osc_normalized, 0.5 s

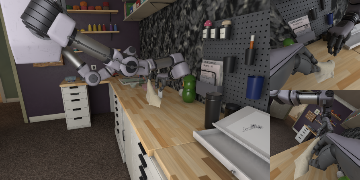R 616 9 233, -3 43 -90, -12 89 43, 20, tips 15 29 125, 22 61 127, 5 65 126, -11 40 64, -27 38 58. L 600 124 265, -7 -32 -94, -97 24 -1, 0, tips 14 -39 126, 21 -50 126, 5 -48 126, -12 -41 59, -27 -39 53. Base. Camera 76 -855 495, 38 89 -26, 91 -40 -4

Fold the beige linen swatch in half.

[0.000, 0.000, 0.000, 0.000, 0.000, 0.000, 0.25, 0.000, 0.000, 0.000, 0.000, 0.000, 0.000, 0.000, 0.000, 0.000, 0.000, 0.000, 0.000, 0.000, 0.000, 0.000, 0.000, 0.000, 0.000, 0.000, 0.000, 0.000, 1.00, 0.000, 0.000, 0.000, 0.000, 0.000, 0.000, 0.000, 0.000, 0.000, 0.000, 0.000, 0.000, 0.000, 0.000, 0.000, 0.000, 0.000, 0.000]
